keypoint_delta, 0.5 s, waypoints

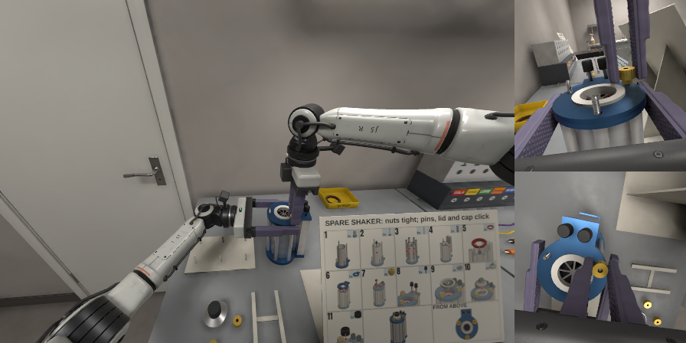R 101 339 360, 0 100 0, 6 0 -100, 20. L 102 373 396, 100 0 0, 0 0 -100, 100. Base. Camera 537, 0 48 88, 100 0 0

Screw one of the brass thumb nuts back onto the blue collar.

R500500500527500476469500526 L500501500500499510500500490 B500500500
